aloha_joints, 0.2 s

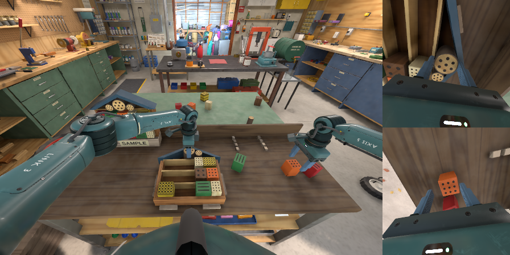R joints 66 67 -79 78 -97 77 -82, 471 -467 94, 0 0 -100, 100 5 0, 64. L joints 79 4 -98 56 -94 76 -36, 546 12 82, 0 -1 -100, 100 2 0, 55. Torso joints 468. Base. Head 0 40. Camera 114 0 586, 77 0 -64, 0 -100 0
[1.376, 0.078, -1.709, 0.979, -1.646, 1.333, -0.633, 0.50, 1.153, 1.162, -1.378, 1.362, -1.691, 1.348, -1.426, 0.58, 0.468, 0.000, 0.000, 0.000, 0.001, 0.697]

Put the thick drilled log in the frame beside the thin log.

[1.369, 0.075, -1.712, 0.970, -1.649, 1.326, -0.637, 0.41, 1.153, 1.161, -1.378, 1.361, -1.691, 1.348, -1.427, 0.58, 0.468, 0.000, 0.000, 0.000, 0.001, 0.696]
